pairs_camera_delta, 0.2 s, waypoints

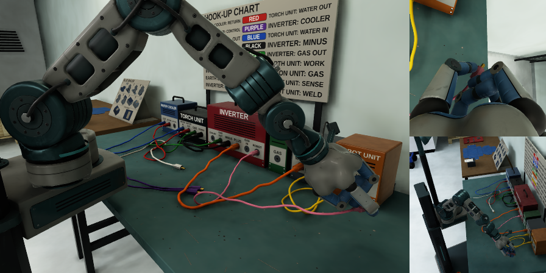R 323 137 534, 72 66 22, 5 27 -96, 11, tips 0 -14 157, -12 0 129, 0 16 156, 23 0 97. Base. Camera 391, -2 -96 -28

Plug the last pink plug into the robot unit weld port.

position x=+26 y=-13 z=+22 rotation rx=+0.3 ry=-4.9 rz=-1.1 grip=-11 thumb thumb_x=+0 thumb_y=+10 thumb_z=-5 index index_x=-1 index_y=+0 index_z=+0 middle middle_x=+0 middle_y=-11 middle_z=-6 ring ring_x=+1 ring_y=+0 ring_z=+2 | base forward=+0 left=+0 turn_left=+0.0
